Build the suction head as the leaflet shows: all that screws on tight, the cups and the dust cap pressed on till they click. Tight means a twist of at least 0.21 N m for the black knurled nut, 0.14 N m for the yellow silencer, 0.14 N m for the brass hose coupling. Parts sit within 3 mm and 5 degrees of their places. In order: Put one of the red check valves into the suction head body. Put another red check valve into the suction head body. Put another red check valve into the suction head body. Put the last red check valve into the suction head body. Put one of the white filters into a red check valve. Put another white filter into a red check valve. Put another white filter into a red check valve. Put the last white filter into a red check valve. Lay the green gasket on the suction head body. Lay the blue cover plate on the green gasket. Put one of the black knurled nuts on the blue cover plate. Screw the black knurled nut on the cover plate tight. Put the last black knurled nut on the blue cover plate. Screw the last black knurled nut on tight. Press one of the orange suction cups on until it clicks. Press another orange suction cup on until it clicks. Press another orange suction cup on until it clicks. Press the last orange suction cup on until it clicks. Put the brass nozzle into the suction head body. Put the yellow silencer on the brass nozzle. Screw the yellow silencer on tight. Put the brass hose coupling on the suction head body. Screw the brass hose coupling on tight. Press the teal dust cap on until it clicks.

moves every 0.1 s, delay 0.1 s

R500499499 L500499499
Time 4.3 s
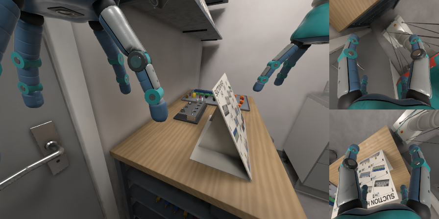C523 R567513313500600500402500521126t500427623i572500623m500572623r428500623e622458265 L484511285500600500598500479126t500573623i573500623m500427623r427500623e434405282 E513523

E490495
R500498499 E464483
E432468
E406456
E397452
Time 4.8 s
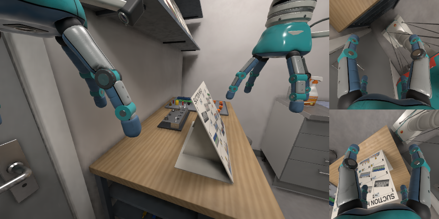C518 R552515322500600500400500503126t500427623i572500623m500572623r428500623e614460285 L475512280500600500600500497126t500573623i573500623m500427623r427500623e426406268 E503518

E408457
E437471
L500498499
hold
hold
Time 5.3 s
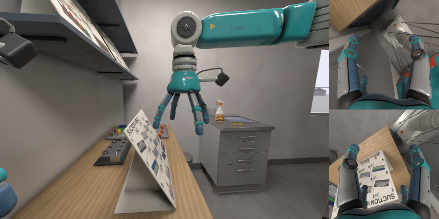C508 R514518334500600500406500465126t500427623i572500623m500572623r428500623e586463322 L459516265500600499594500535126t500573623i573500623m500427623r427500623e418410236 E480508

hold
hold
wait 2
B500500498
B500500493
B499500485
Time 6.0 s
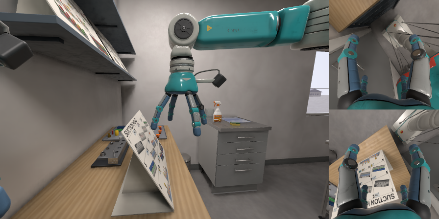C507 R514518334500600500407500464126t500427623i572500623m500572623r428500623e585463323 L459516265500600499593500536126t500573623i573500623m500427623r427500623e418410235 E480508

B499500477
B499499472
B498498467
B498497461
R501499500 B498496455
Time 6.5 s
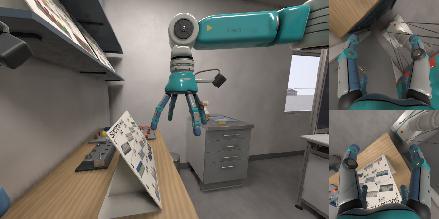C507 R514518334500600500407500464126t500427623i572500623m500572623r428500623e584463325 L459516265500600500593500536126t500573623i573500623m500427623r427500623e418410234 E480508

B498495450
L501499500 B497493445
B497491440
B497489434
R501498500 B496487430
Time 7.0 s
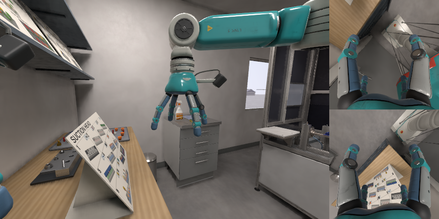C507 R514518334500600500407500464126t500427623i572500623m500572623r428500623e583463325 L459516265500600500593500536126t500573623i573500623m500427623r427500623e418410234 E480508

B496485428
R501498499 L500498499 B496483422
B496481420
B497478416
B498476410
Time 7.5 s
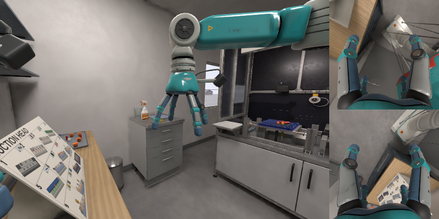C507 R514518334500600500407500464126t500427623i572500623m500572623r428500623e583463326 L459516265500600500593500536126t500573623i573500623m500427623r427500623e418410233 E480508

L501499500 B498474412
R500499499 B499471410
B501469407
B502466415
B501464428
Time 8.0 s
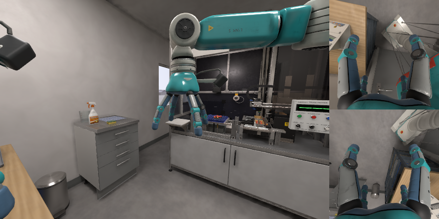C507 R514518334500600500407500465126t500427623i572500623m500572623r428500623e582463326 L459516265500600500593500536126t500573623i573500623m500427623r427500623e418410233 E480508

B501462428
B500459426
L502498500 B501455434
B500453436
R500498500 B500451438
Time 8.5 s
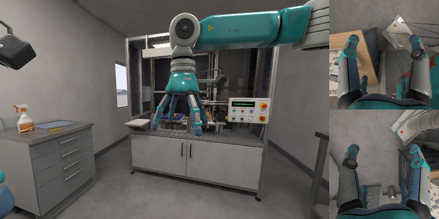C507 R514518334500600500407500464126t500427623i572500623m500572623r428500623e582463325 L459516265500600499593500536126t500573623i573500623m500427623r427500623e418410232 E480508

B500448449
B500446456
B499444457
B498442462
B497440466
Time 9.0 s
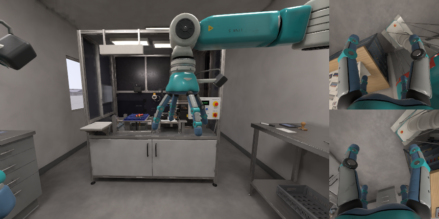C507 R514518334500600500407500464126t500427623i572500623m500572623r428500623e584463324 L459516265500600499593500536126t500573623i573500623m500427623r427500623e418410234 E480508

B497438465
B497437464
B497435476
B497433487
B497433487
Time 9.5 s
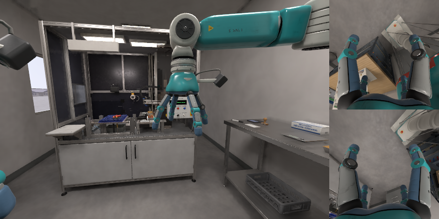C508 R514518334500600499407500464126t500427623i572500623m500572623r428500623e585463323 L459516265500600499593501536126t500573623i573500623m500427623r427500623e418410235 E480508

R500497497 B497432489
B497430504
B496429510
hold
L500498495
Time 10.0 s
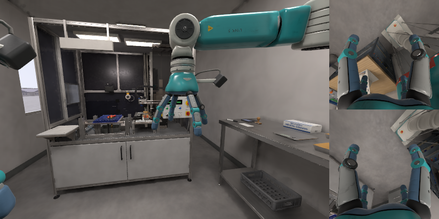C508 R514518334500600499407500464126t500427623i572500623m500572623r428500623e587463321 L459516265500600499593500536126t500573623i573500623m500427623r427500623e419410236 E480508

L502498497
hold
hold
hold
hold
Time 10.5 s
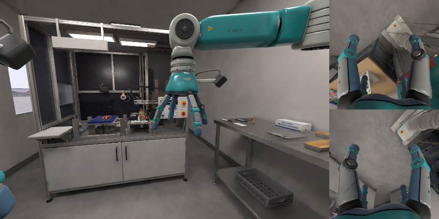C508 R514518334500600499407500465126t500427623i572500623m500572623r428500623e586463322 L459516265500600499593500536126t500573623i573500623m500427623r427500623e418410235 E480508

hold
hold
R501499500 B500500500
B502500507
B503499505
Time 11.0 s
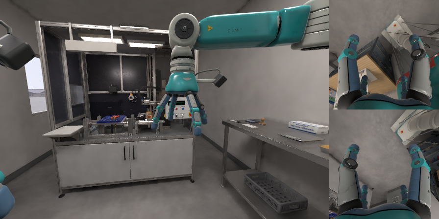C507 R514518334499600500407499464126t500427623i572500623m500572623r428500623e587463322 L459515265499600500593501535126t500573623i573500623m500427623r427500623e418410237 E480508

B505499503
B510498517
R502498498 B515499524
B520499531
R497500501 B525500535
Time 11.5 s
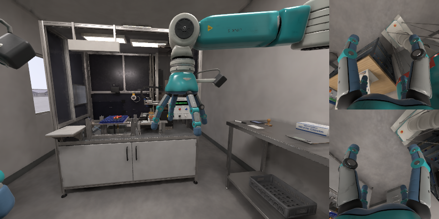C507 R514518334500600500407500464126t500427623i572500623m500572623r428500623e586463322 L459515265500600500593500536126t500573623i573500623m500427623r427500623e418410236 E480508

B530501540
B534502543
B539504544
L498499500 B543505545
B547506543
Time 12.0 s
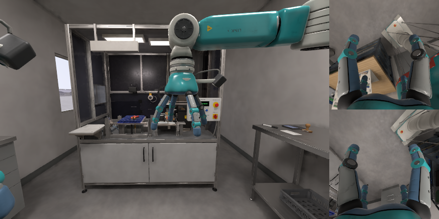C507 R514518334500600500407500464126t500427623i572500623m500572623r428500623e588463320 L459515265500600500593500536126t500573623i573500623m500427623r427500623e419410235 E480508

B550507542
B553509538
B556510534
B559510531
B562511533
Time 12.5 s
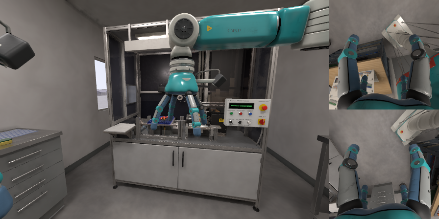C507 R514518334500600500407500464126t500427623i572500623m500572623r428500623e588463319 L459515265500600500593500536126t500573623i573500623m500427623r427500623e419410234 E480508

B565512534
B567513535
B570514537
B573514539
B574515541
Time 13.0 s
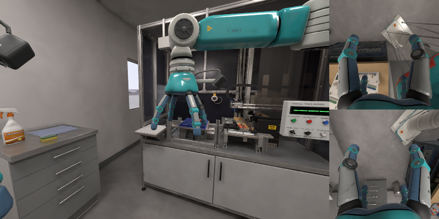C507 R514518334500600500407500464126t500427623i572500623m500572623r428500623e589463318 L459515265500600500593500536126t500573623i573500623m500427623r427500623e419410234 E480508

B575516543
B576517543
R499498499 B577518542
B576519542
B576520542
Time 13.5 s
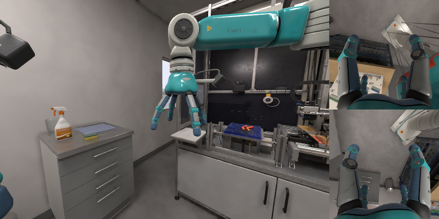C507 R513518334500600500407500464126t500427623i572500623m500572623r428500623e589463317 L459516265500600499593500536126t500573623i573500623m500427623r427500623e420410234 E480508

B576521542
B576522542
B574523542
B573524542
B572525539
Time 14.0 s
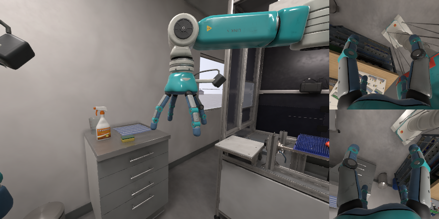C507 R513518334500600500407500464126t500427623i572500623m500572623r428500623e589463317 L459516265500600499593500536126t500573623i573500623m500427623r427500623e420410234 E480508

B570526537
B568527536
B566528535
B563529533
B561530531
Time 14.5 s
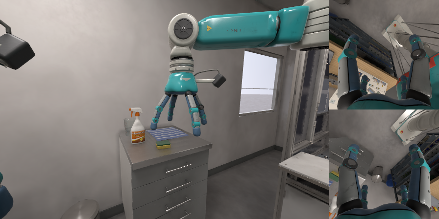C507 R513518334500600499407500464126t500427623i572500623m500572623r428500623e589463318 L459516265500600499593500536126t500573623i573500623m500427623r427500623e419410234 E480508

B557531528
B554532526
L500498498 B551533523
B548534520
B545535517
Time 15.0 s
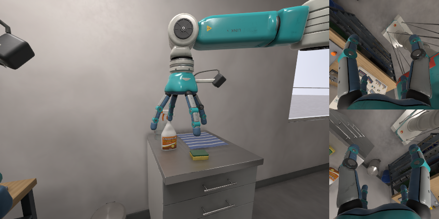C507 R513518334500600499407500464126t500427623i572500623m500572623r428500623e588463319 L459515265500600499593500536126t500573623i573500623m500427623r427500623e419410234 E480508

B542535514
B540536511
B537537508
B533537505
B530538501
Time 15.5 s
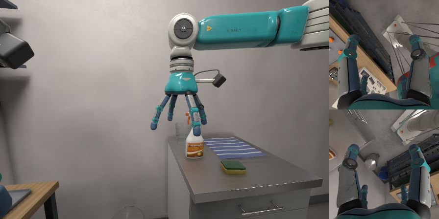C508 R513518334500600499407500464126t500427623i572500623m500572623r428500623e587463320 L459515265500600499593500536126t500573623i573500623m500427623r427500623e419410234 E480508

B528539497
B524539494
B520540491
R501498498 B516540487
R502498497 B511540483
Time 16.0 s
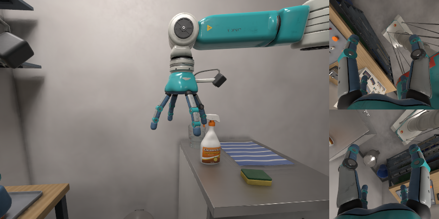C508 R514518334500600499407500464126t500427623i572500623m500572623r428500623e586463322 L459515265500600499593500536126t500573623i573500623m500427623r427500623e418410234 E480508

hold
hold
hold
hold
R498499500
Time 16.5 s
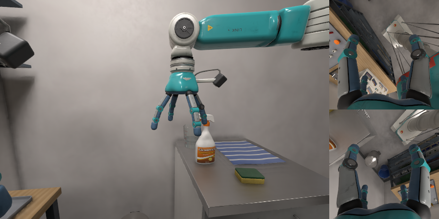C507 R514518334500600500407500464126t500427623i572500623m500572623r428500623e585463323 L459515265500600500593500536126t500573623i573500623m500427623r427500623e418410235 E480508

hold
hold
hold
hold
hold
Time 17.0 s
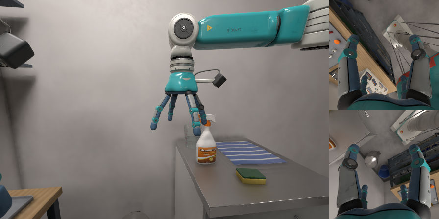C507 R513518334500600500407500464126t500427623i572500623m500572623r428500623e585463323 L459515265500600499593500536126t500573623i573500623m500427623r427500623e418410235 E480508

B502500500
B510500500
B526500497
B539500492
B547498485
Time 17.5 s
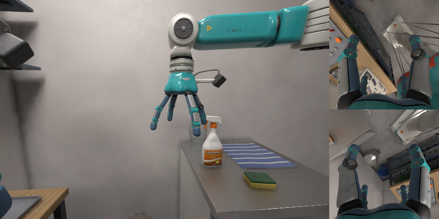C507 R513517334500600500407500464126t500427623i572500623m500572623r428500623e585463323 L459515265500600500593500536126t500573623i573500623m500427623r427500623e418410235 E480508

B555498487
B560497492
B563497495
B564497498
B561497500
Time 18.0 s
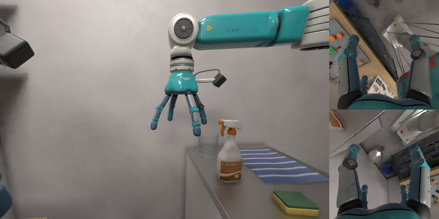C507 R513518334500600500407500464126t500427623i572500623m500572623r428500623e587463320 L459515265500600500593500536126t500573623i573500623m500427623r427500623e419410232 E480508

B556497502
B549497505
B539497507
B528497507
B516497508
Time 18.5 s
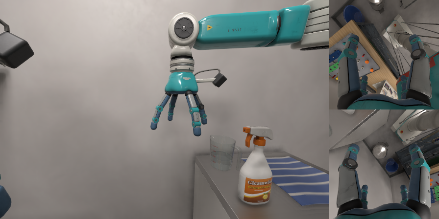C508 R514518334500600499407500464126t500427623i572500623m500572623r428500623e586463321 L459515265500600499593500536126t500573623i573500623m500427623r427500623e419410233 E480508

hold
hold
hold
hold
hold
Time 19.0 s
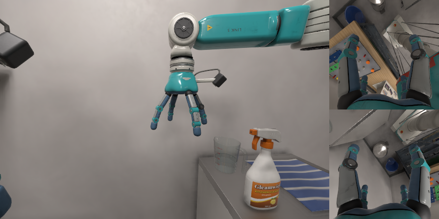C507 R513518334500600500407500464126t500427623i572500623m500572623r428500623e585463324 L459515265500600500593500536126t500573623i573500623m500427623r427500623e418410236 E480508

hold
hold
hold
hold
hold
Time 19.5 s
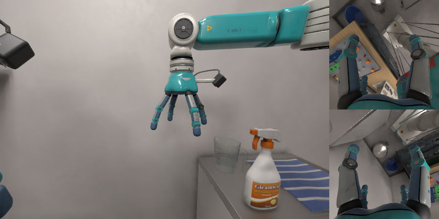C507 R513518334500600500407500464126t500427623i572500623m500572623r428500623e585463323 L459515265500600500593500536126t500573623i573500623m500427623r427500623e418410236 E480508

R500501500 L500501500 B500500500
R500505499e500510501 L500505499e495510502
R501512499e500519501 L501512499e494518501
R500518499e500525501 L500518499e498522500
R500523499e500528501 L500523499e501522502
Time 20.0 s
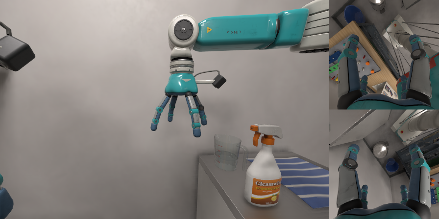C507 R514518334500600500407500464126t500427623i572500623m500572623r428500623e585463323 L459516265500600499593500535126t500573623i573500623m500427623r427500623e417410236 E480508

R500524499e500528501 L500524499e502522503
R500522499e500525501 L500522499e503521502
R500519499e500524501 L500520499e501520501
R501518499e500523501 L501518499e500520500
R501519499e500523501 L501518500e500520500
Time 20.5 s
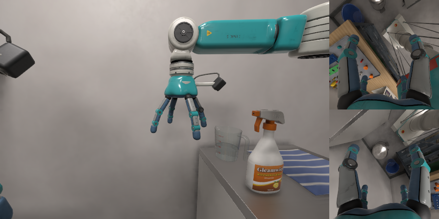C507 R513520334500600500407500464126t500427623i572500623m500572623r428500623e585466324 L459517265500600499593500536126t500573623i573500623m500427623r427500623e418410237 E480508

R500519499e500523501 L500519500e500520500
R500518499e500523501 L500519499e500520500
R500517499e500524501 L500518499e500520500
R500516499e500523501 L501515499e499519499
R500511499e500519501 L501510499e497517495
